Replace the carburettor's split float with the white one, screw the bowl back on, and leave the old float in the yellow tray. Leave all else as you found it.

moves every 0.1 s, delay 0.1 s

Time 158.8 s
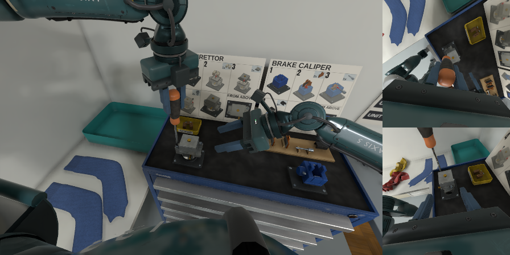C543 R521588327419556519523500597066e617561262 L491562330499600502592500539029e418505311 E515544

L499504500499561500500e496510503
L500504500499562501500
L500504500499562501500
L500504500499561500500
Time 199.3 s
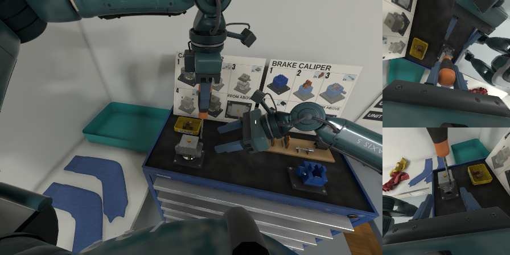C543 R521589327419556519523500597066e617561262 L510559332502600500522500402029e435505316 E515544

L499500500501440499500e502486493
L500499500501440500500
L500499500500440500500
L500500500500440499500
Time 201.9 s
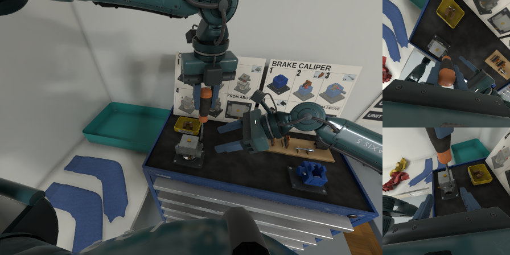C543 R521589327419556519523500597066e617561262 L510562333500600502600500495029e438497313 E515544

L501504500499560500500
L501504501499561500500
L501504501498561500500
L501504501499561500500
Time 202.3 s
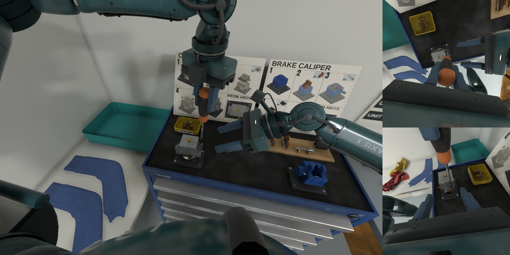C543 R521589327419556519523500597066e617561262 L510562333500600501559501420029e437503316 E515544

L501503500499560500500e497512505
L501503501499560499500
L501503501498561500500
L501503501498561500500
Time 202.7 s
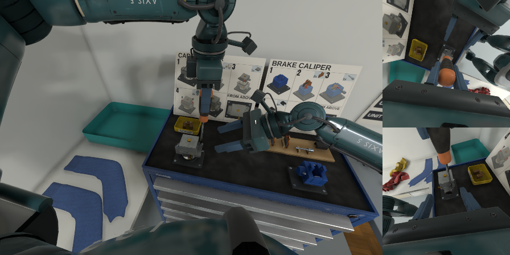C543 R521588327419556519523500597066e617561262 L510562333500600500475500403029e437508318 E515544

L501503500499560500500e499510504
L501503500499560499500
L501503500499561500500
L502503501498561500500
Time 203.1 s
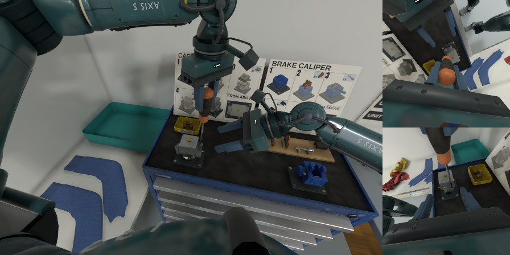C543 R521589327419556519523500597066e617561262 L510562333499600499409499459029e437513320 E515544

L502503500498561500500e501509503
L501503500499560499500
L501503500499560499500
L502503500499557500500
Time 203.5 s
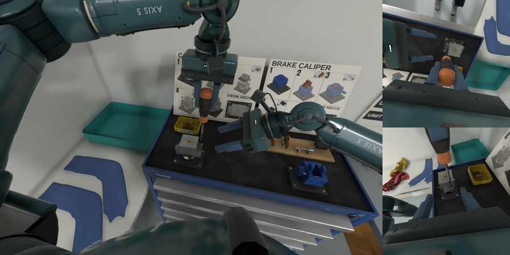C543 R521588327419556519523500597066e617561262 L510562333498600499411499545029e438516321 E515544

L502503500499536500500
L501503500500514499500
hold
hold
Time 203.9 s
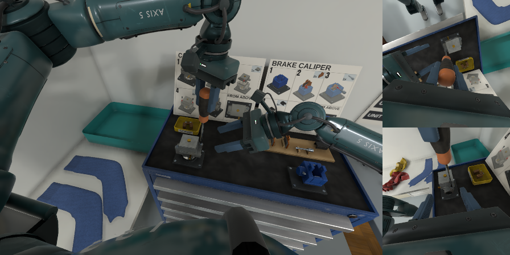C543 R521588327419556519523500597066e617561262 L511563333497600499429498571029e439518321 E515544

L501499501
L500495501500496499500
L500494500500475498500e496491497
L500497500501453498500
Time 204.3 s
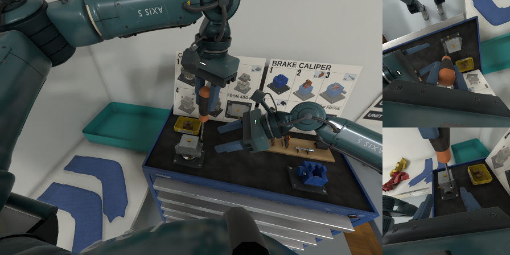C543 R521589326419556519523500597066e617561262 L510561332498600499419499559029e438516321 E515544

L499499500501442499500
L499500501500440499500
L500500501500440499500
L500500500501441499500e498489496
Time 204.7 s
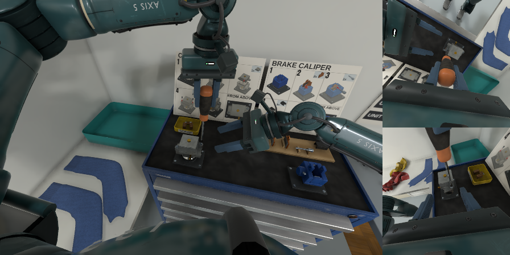C543 R521589326419556519523500597066e617561262 L510561333500600498403499476029e437513320 E515544

L500499499501441499500
L499499499501440499500
L499500500500440499500e498489495
L499500500500440499500
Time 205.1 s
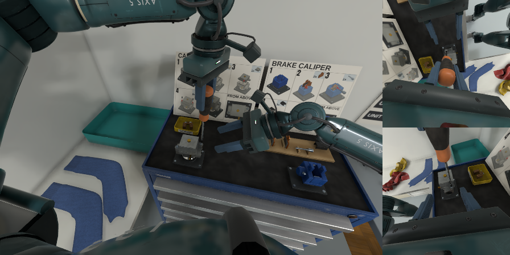C543 R521589326419556519523500597066e617561262 L510561333501600499457500410029e436508318 E515544

L500500500501440499500
L500500500501441500500
L499500500500440500500e502486494
L500500500501440499500
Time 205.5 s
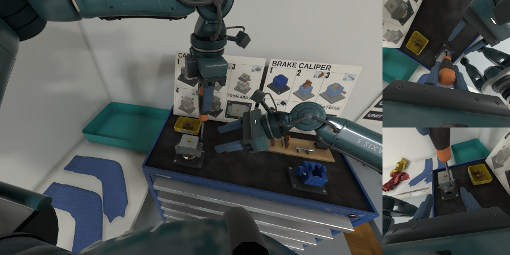C543 R521589326419556519523500597066e617561262 L510561333501600500543500410029e436504315 E515544

L500499499501440499500
L499500499501441499500
L499500500501440499500e505485492
L500500500501440500500
